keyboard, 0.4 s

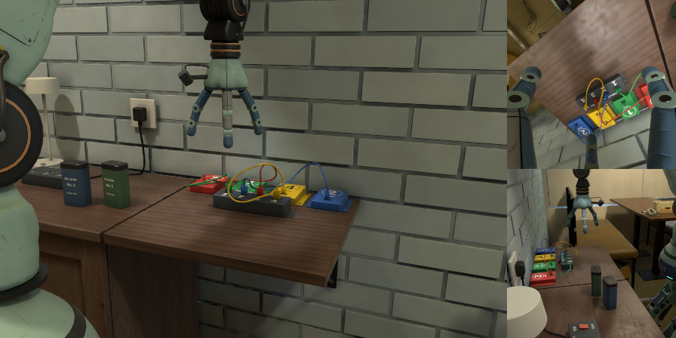R -55 164 887, 0 100 1, -11 -1 99, 142, tips 0 -82 147, 71 41 147, -71 41 147. Base. Camera 1159, 0 26 97, 100 -1 0

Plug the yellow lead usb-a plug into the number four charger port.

> a21 r3 s49 q6 thumb 0 1 0
